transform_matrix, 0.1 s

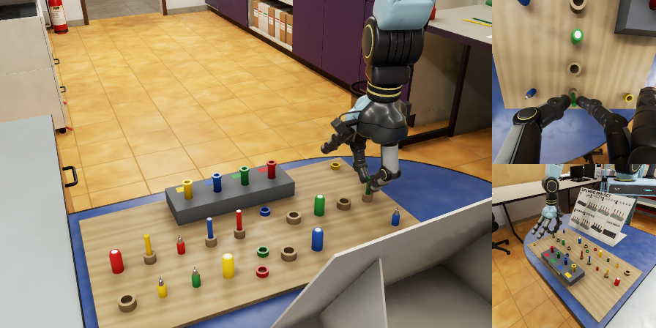R 460 -451 64, 6 -4 -100, 79 -61 7, 9, tips 0 -17 176, 30 119 162, 0 15 178, -30 124 157. Camera 254 378 566, 44 -75 -49, -87 -49 -3
matrix: 0.615 0.786 0.056 0.460 0.788 -0.614 -0.045 -0.451 -0.001 0.072 -0.997 0.064; gripper: 0.009; thumb: 0.000 -0.017 0.176; index: 0.030 0.119 0.162; middle: 0.000 0.015 0.178; ring: -0.030 0.124 0.157

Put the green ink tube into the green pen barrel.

gripper: 0.000; thumb: 0.000 -0.014 0.176; index: 0.030 0.124 0.157; middle: 0.000 0.011 0.178
